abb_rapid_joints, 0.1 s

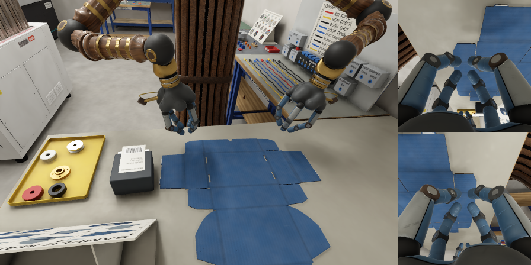R joints 66 53 -103 121 60 -86 -79, 524 -150 108, 0 26 -97, -70 69 18, 25, tips 0 -23 179, 22 0 179, 0 22 179, -22 0 179. L joints 71 70 -111 119 71 -71 -84, 526 245 106, 0 -26 -97, 71 68 -18, 24, tips 0 22 179, 22 0 179, 0 -22 179, -22 0 179. Torso joints 501. Base. Camera 1075 -183 549, -76 12 -64, 10 99 6
T_ROB_R: MoveAbsJ [65.9,53.1,-102.5,120.5,60.5,-86.2,-78.6], vmax, fine, tool0;
T_ROB_R: g_MoveTo 24.9;
T_ROB_R: Set_thumb [0.0,-22.7,178.7];
T_ROB_R: Set_index [22.1,-0.2,179.0];
T_ROB_R: Set_middle [0.0,21.9,178.6];
T_ROB_R: Set_ring [-22.1,-0.2,179.0];
T_ROB_L: MoveAbsJ [71.3,70.2,-111.0,119.3,71.5,-70.6,-83.6], vmax, fine, tool0;
T_ROB_L: g_MoveTo 24.3;
T_ROB_L: Set_thumb [0.0,21.8,179.1];
T_ROB_L: Set_index [22.5,0.0,178.6];
T_ROB_L: Set_middle [0.0,-22.1,179.1];
T_ROB_L: Set_ring [-21.9,0.0,178.6];
Set_torso [500.7];
Set_base [0.0,0.0,0.0];

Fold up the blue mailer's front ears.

T_ROB_R: MoveAbsJ [66.3,52.5,-103.8,119.3,59.4,-85.1,-79.6], vmax, fine, tool0;
T_ROB_R: g_MoveTo 25.0;
T_ROB_R: Set_thumb [0.0,-22.5,178.6];
T_ROB_R: Set_index [22.5,-0.2,179.1];
T_ROB_R: Set_middle [0.0,22.7,179.3];
T_ROB_R: Set_ring [-22.5,-0.2,179.1];
T_ROB_L: MoveAbsJ [71.3,69.3,-112.0,118.1,70.5,-69.8,-84.4], vmax, fine, tool0;
T_ROB_L: g_MoveTo 25.1;
T_ROB_L: Set_index [23.1,0.0,179.2];
T_ROB_L: Set_middle [0.0,-22.4,179.3];
Set_base [0.0,0.2,0.0];
